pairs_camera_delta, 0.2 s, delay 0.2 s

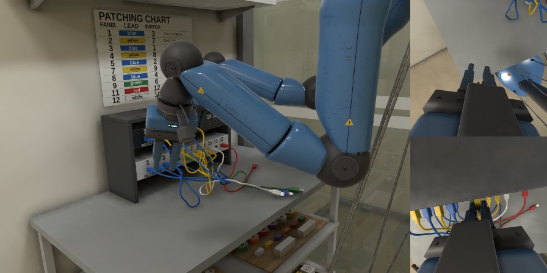R -32 -38 1128, -26 83 49, 69 -20 70, 14. L -85 54 697, -20 82 53, 97 9 23, 24. Base. Camera 437, -4 -97 -24

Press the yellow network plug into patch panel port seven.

R: position x=-1 y=+1 z=+3 rotation rx=+0.1 ry=-0.5 rz=+0.1 grip=-14 | L: position x=-2 y=+1 z=+2 rotation rx=-0.1 ry=+0.0 rz=-0.1 | base forward=+0 left=+0 turn_left=+0.0
